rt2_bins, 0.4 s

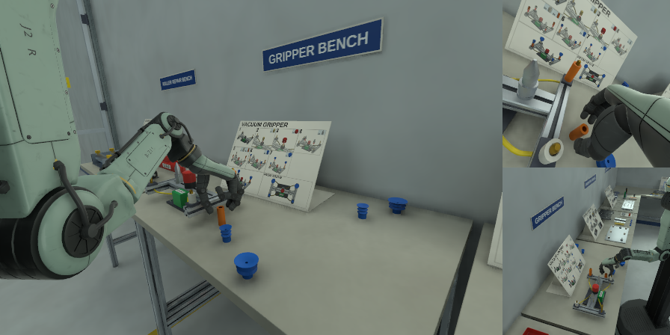R 465 -17 910, 0 0 -100, 67 -74 0, 41, tips 19 26 149, 31 86 150, 8 87 150, -13 49 80. Base. Camera -126 -319 1193, 92 31 -26, 30 -95 -7

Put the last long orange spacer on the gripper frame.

0 127 128 119 128 128 128 166 128 128 128 128 127 128 128 127 128 128 128 128 128 128 128
